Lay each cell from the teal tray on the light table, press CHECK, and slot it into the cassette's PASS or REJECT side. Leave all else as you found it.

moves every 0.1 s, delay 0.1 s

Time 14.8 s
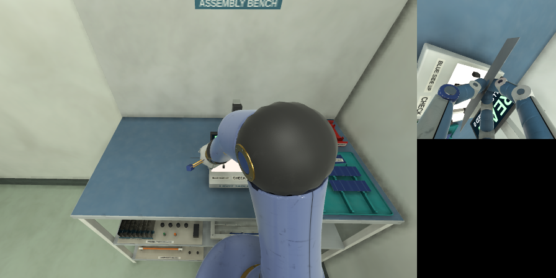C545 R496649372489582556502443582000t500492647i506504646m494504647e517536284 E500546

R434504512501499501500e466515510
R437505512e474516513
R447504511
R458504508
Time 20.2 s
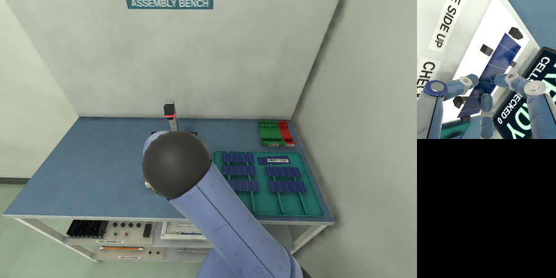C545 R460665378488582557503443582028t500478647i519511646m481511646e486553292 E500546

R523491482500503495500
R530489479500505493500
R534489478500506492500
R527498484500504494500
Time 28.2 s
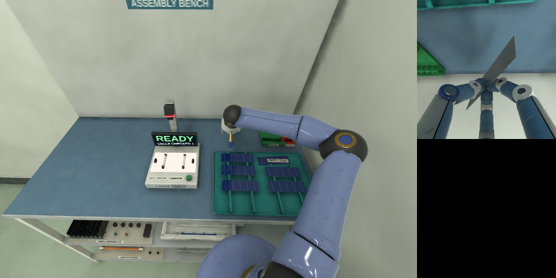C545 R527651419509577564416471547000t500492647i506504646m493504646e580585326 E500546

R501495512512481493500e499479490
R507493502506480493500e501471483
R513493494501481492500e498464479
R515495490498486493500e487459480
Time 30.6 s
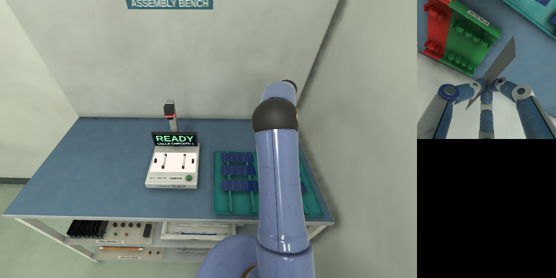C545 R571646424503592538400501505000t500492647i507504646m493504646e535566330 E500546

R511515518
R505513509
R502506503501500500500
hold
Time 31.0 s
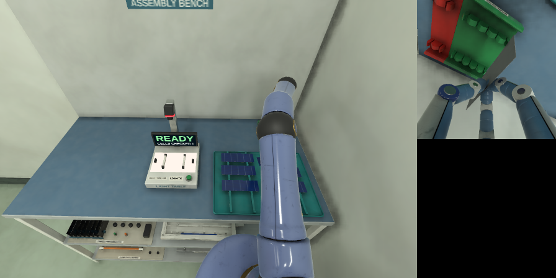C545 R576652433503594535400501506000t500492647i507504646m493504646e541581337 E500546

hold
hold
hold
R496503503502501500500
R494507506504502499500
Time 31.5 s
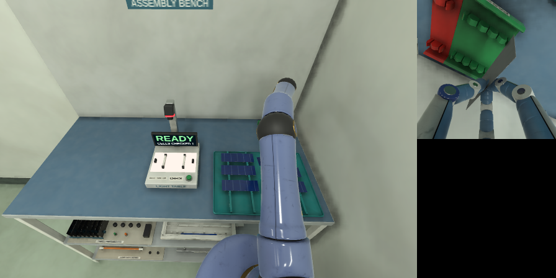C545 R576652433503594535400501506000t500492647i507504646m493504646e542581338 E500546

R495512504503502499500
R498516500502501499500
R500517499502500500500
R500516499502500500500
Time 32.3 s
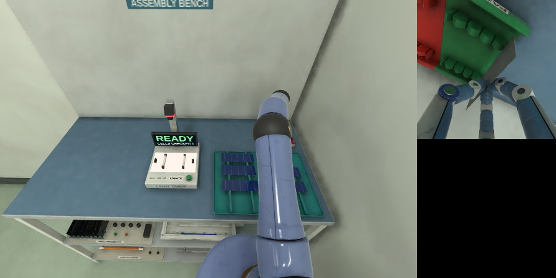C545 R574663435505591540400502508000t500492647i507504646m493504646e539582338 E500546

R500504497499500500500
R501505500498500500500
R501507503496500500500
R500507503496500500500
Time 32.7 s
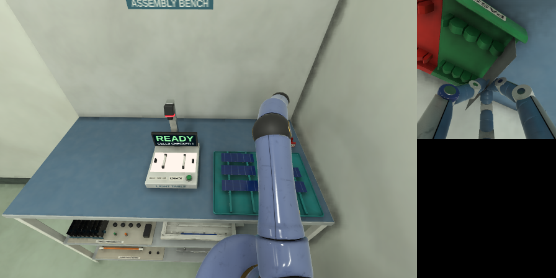C545 R575666434505592539400502508000t500492647i507504646m493504646e539583339 E500546

R500506504496500500500
R500506503497500500500
R500504502498500500500
hold
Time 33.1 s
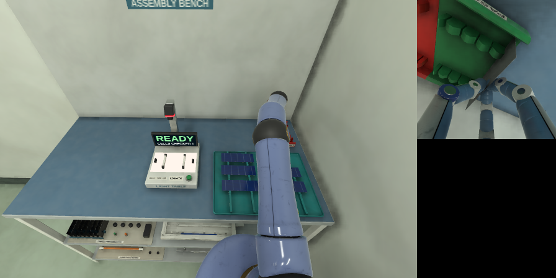C545 R574669435505594534400503508000t500492647i507504646m493504646e541589341 E500546

R500501500
hold
Rt500505497i498497498m501496498
Rt500502499i499499499m501499499
Rt500499500i501500500m499500500
Rt500499500i501501500m499501500
Rt500498500i502501500m498501500
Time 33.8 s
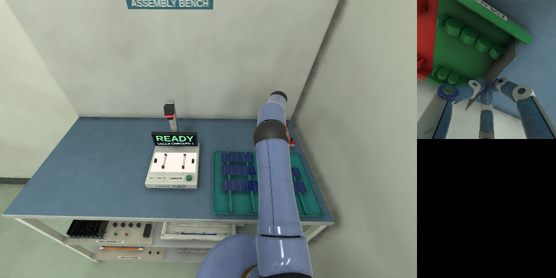C545 R574669435505594533400502508001t500491647i507504646m493504646e541590341 E500546

Rt500498500i503501500m498501500
Rt500495500i505502500m495502500
Rt500496500
hold
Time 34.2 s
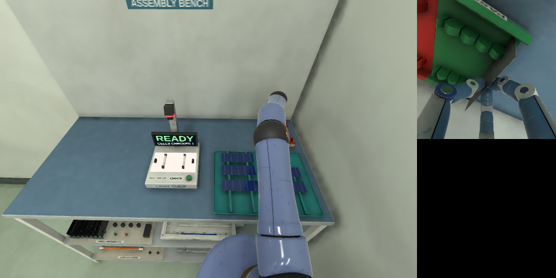C545 R574669435505594533400502508008t500487647i510505646m490506646e541590341 E500546

Ri502501501
hold
hold
R501498500
R502493500
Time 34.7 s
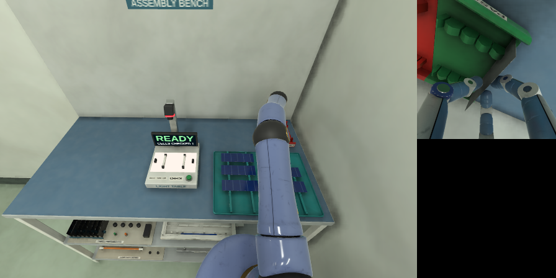C545 R574669435505594533400502508014t500485647i513507647m487507646e541590341 E500546

R502486499
R501479498500501501500
R500475495499502501500
R501476486498506503500e494481493
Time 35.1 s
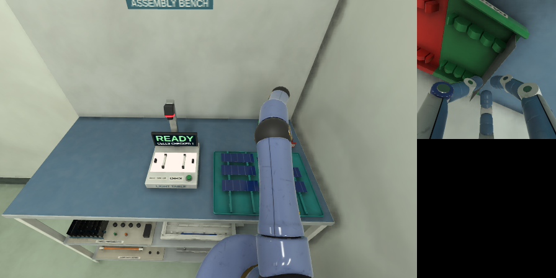C545 R575662434505594533400502509014t500485647i513507647m487507646e542587340 E500546

R503479475497512506500e491473489
R507488459496519510500e492465484
R510497445495525513500e494461479
R511503436496528516500e498460475
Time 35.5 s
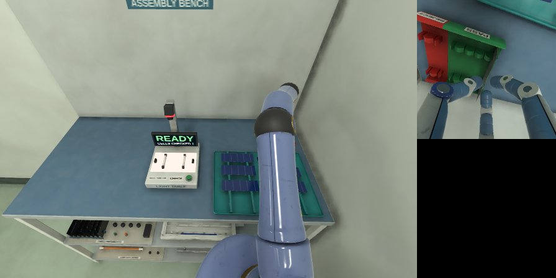C545 R577656421501596529405492530014t500485647i513507647m487507646e538576335 E500546

R511504433497530517500
R512505431498530517500
R512505431500530517500
R512505431503530517500e514469466
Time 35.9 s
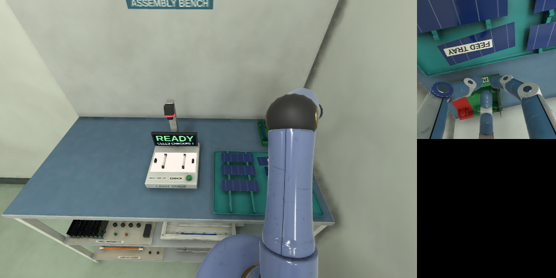C545 R580657392490595530431471567014t500485647i513507647m487507646e539558323 E500546

R512504432505530517500e516472465
R513505432506530516500e519475464
R512507434507529514500e520480466
R509506441508526511500e517485471
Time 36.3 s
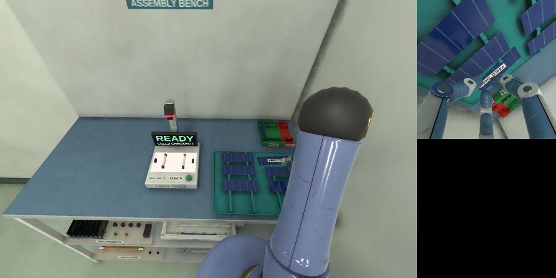C545 R584659364485588545475452584014t500485647i513507647m487507646e546545307 E500546

R506505453507520508500
R503509470504512505500
R502513484502506503500
R501510494
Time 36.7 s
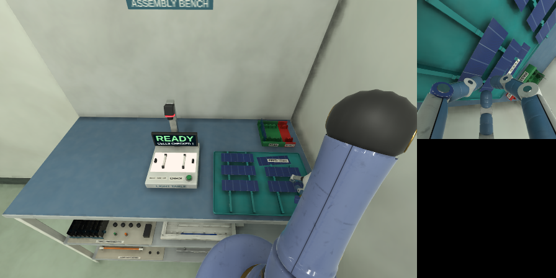C545 R586662347489581557502443582014t500485647i513507647m487507646e552541299 E500546

hold
hold
hold
B500502500
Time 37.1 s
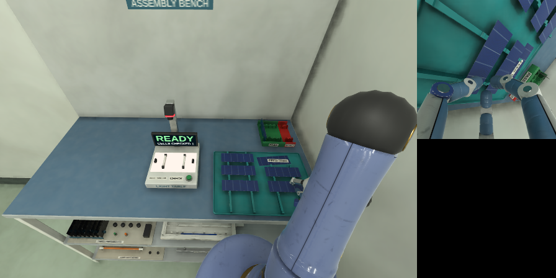C545 R586664346489581557503442582014t500485647i513507647m487507646e554543300 E500546

B500508500
B500517500
B500527500
B500535499
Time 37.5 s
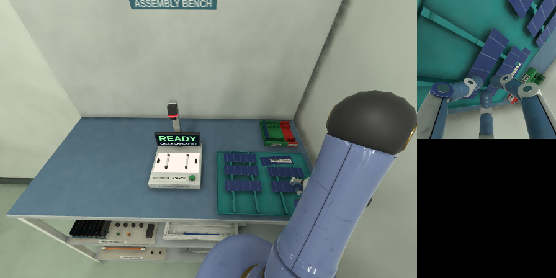C545 R586664346489581557503443582014t500485647i513507647m487507646e555543300 E500546

B500541499
B500547499
B500551499
B500552500
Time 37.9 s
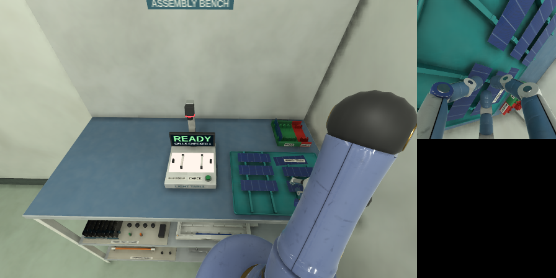C545 R586664346489581557503443582014t500485647i513507647m487507646e556543300 E500546

B500552500
B500550499
B500547499
B500542499
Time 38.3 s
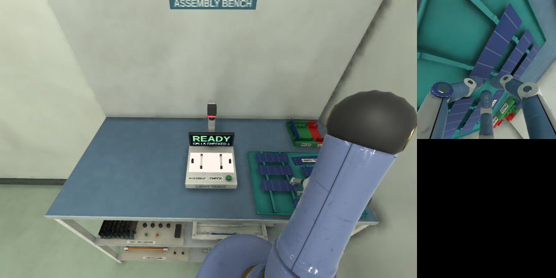C545 R587664346489581557503443582014t500485647i513507647m487507646e556543300 E500546

B500534500
B500526500
B500517500
hold
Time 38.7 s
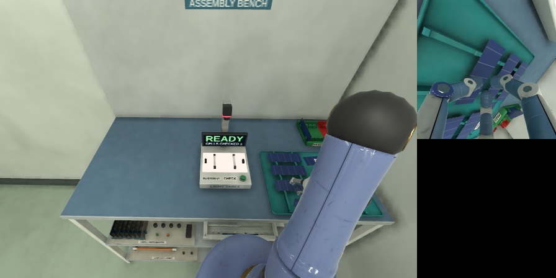C545 R587664346489581557503443582014t500485647i513507647m487507646e555543300 E500546

hold
hold
hold
hold
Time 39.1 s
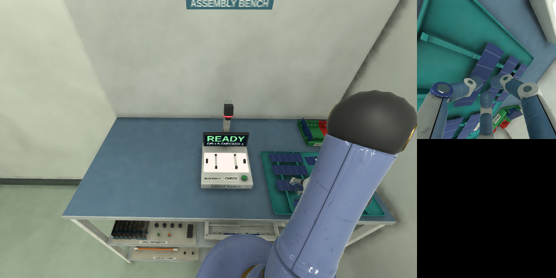C545 R586664346489581557503443582014t500485647i513507647m487507646e554543300 E500546

hold
R511512505t500498500i502501500m498502500
R520524510t500493500i506504500m494504500
R516524510
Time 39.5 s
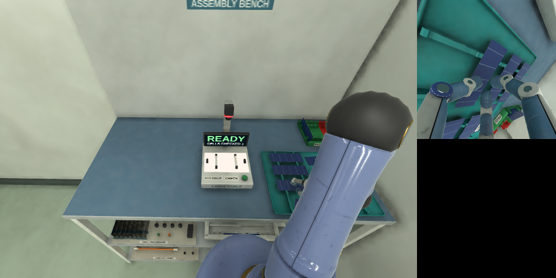C545 R590668347489581557503443582016t500484647i514508647m486508646e556544303 E500546

R506517506
R500510505
R500507508
R500504508
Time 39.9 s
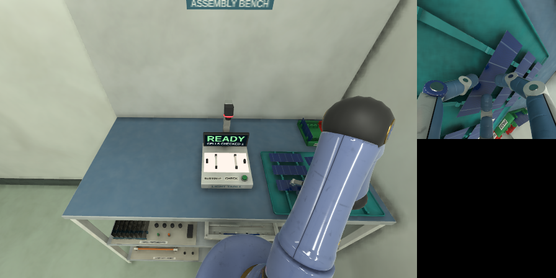C545 R592675350489581557503443582028t500478647i519511647m481511646e560552311 E500546

R500502507
R500499507
R500498507
R499498505
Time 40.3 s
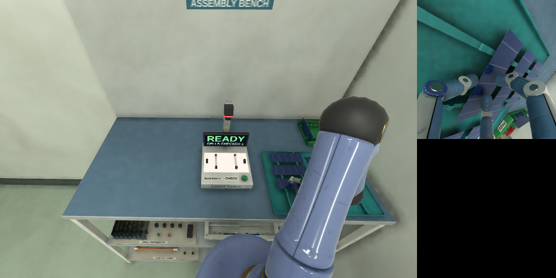C545 R592675354489581557503443582028t500478647i519511647m481511646e560553312 E500546

hold
R500499500
hold
hold
hold
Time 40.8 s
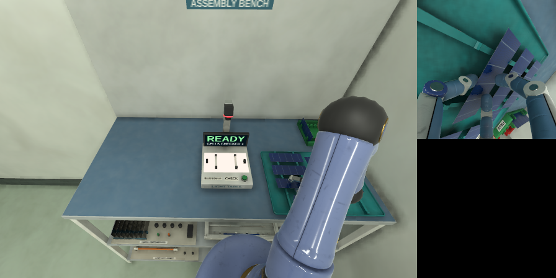C545 R592675354489581557503443582028t500478647i519511647m481511646e560553312 E500546

R500497502t500505500i495497500m504498500
R501493504
R501492504t500505500i495497500m504498500
R501492503t500505500i495497500m504498500
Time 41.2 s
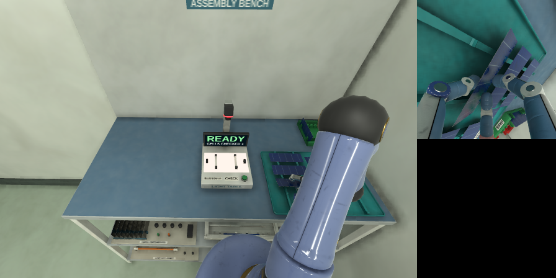C545 R592673356489581557503443582020t500482647i515509647m484509646e559552311 E500546

R500494502t500505500i495497500m504497500
R500496502t500505500i495497499m504497500
R500497502t500505500i494497499m504497500
R500497501t500505500i495497500m504498500
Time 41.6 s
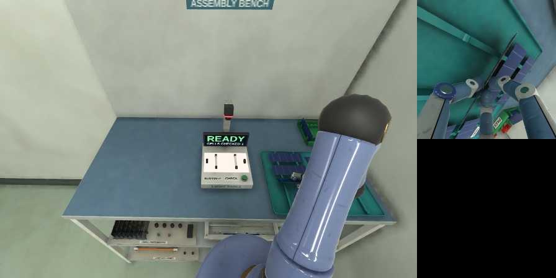C545 R593671357489581557503443582008t500488647i510506647m489506647e558550310 E500546

R500497501t500505500i496498500m504498500
Rt500501500i500499500m505497500
Rt500500499m505497500
R499498500t500504498i496497498m502498498
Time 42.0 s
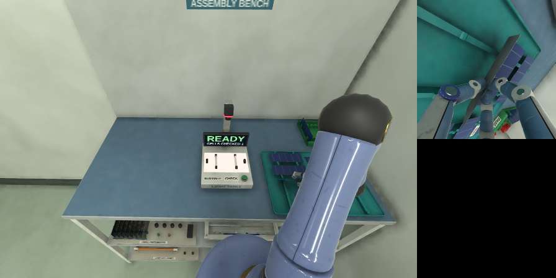C545 R593670357489581557503443582002t500490648i507505647m492505647e557550310 E500546

R498489500498500500500t500508496i491495495m506496495
R496479500497500500500t500509496m506496495
R487473502496500500500
R475471504495500500500t500507497i493495496
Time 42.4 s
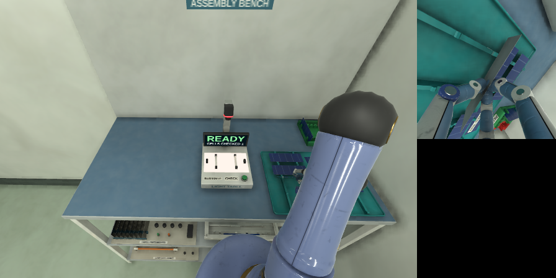C545 R591664357489583555503445583000t500492647i506504647m493504646e555547306 E500546

R458474507494500500500i493494496
R443481509493499500500
R435486510493499500500
R434488510494500500500
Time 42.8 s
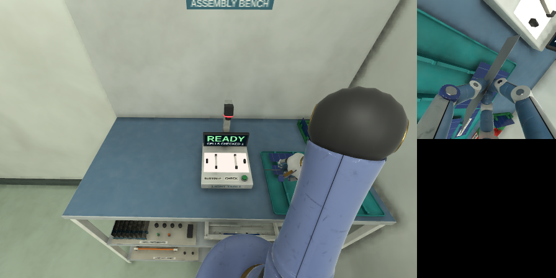C545 R571654360489587547503453588000t500492647i506504647m493504646e542538295 E500546

R434490511495500501500
R433492512496500501500
R432493512
R431492511499500501500e475500493
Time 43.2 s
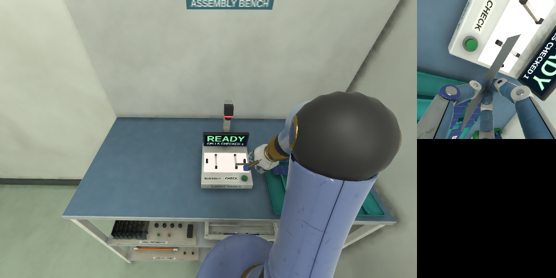C545 R543650365489590541503459591000t500492647i506504647m493504646e532535287 E500546

R431494510
R431497510
R431499510502500501500
R430500509504500501500
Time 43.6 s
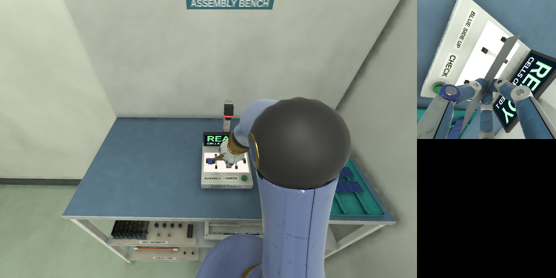C545 R513648370489591541503459591000t500492647i506504647m493504646e520535285 E500546

R432502508505499501500
R434503508506499500500
R437505508506500501500
R439506507507500501500
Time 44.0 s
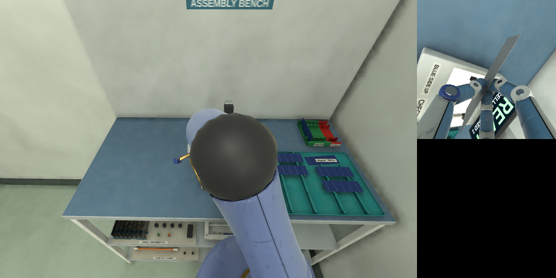C545 R484649375489587547502453588000t500492647i506504647m493504646e504540285 E500546

R447505507506500501500e459521491
R457504508506500501500e465520492
R473506510505500501500i494493495e479515500
R488508511504500500500e490509507
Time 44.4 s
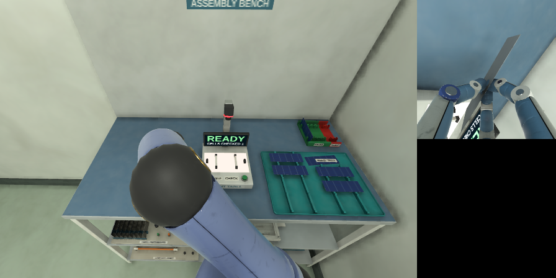C545 R463652379489583554502445584000t500492647i506504647m493504646e487549282 E500546

R497505507503500500500e498504507
Re501500503
R501500500
hold
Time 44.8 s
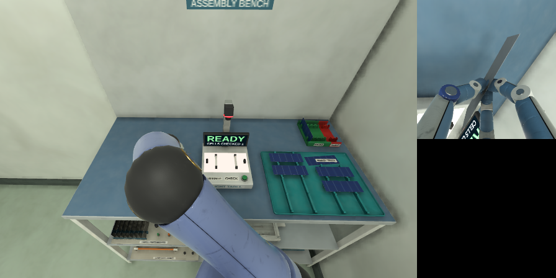C545 R461654381489581557502443582000t500492647i506504647m493504646e484552284 E500546

hold
B500494500
B500484500
R502499500 B500472501
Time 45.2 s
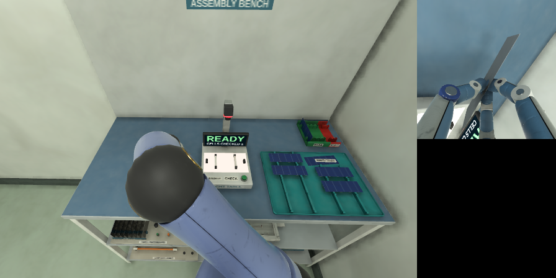C545 R462654381489581557502443582000t500492647i506504647m493504646e484551284 E500546

B501461501
B501452501
B501447500
B500444500
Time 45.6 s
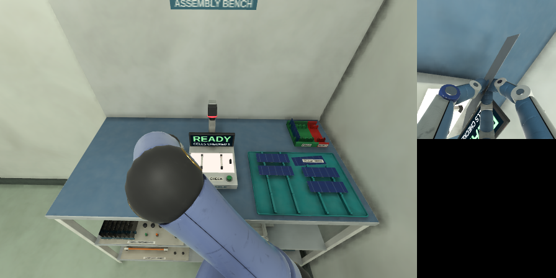C545 R461654381489581557502443582000t500492647i506504647m493504646e481552284 E500546

B500442501
B501442501
B501447501
B501454501
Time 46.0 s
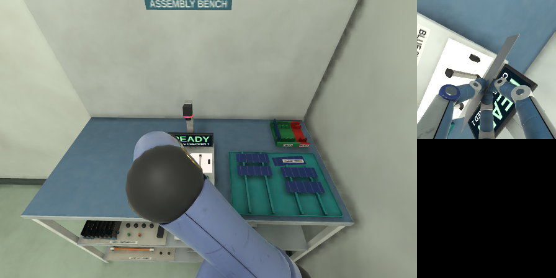C545 R461654381489581557502443582000t500492647i506504647m493504646e481552284 E500546

B500464500
Ri495493496 B500473500
B500485500
hold
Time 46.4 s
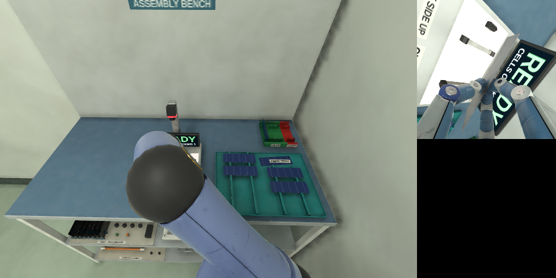C545 R461654381488581557502443582000t500492647i506504647m493504646e483552284 E500546

hold
hold
hold
hold
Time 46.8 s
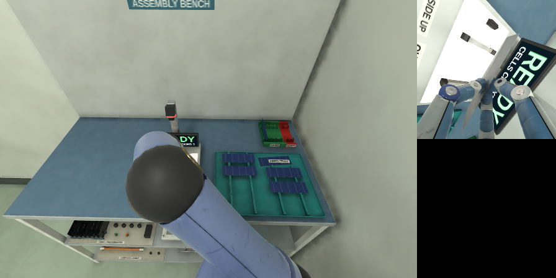C545 R461654381489581557502443582000t500492647i506503647m493504646e484552284 E500546

hold
R501504502498501501500
R501509505496501503500
R501512506497501502500
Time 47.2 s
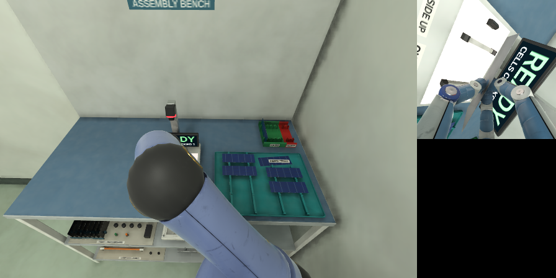C545 R461655382488582556504444583000t500492647i506503647m493504646e484552285 E500546

R501511506498501501500
R500509504499500501500
R501507504
R501505502
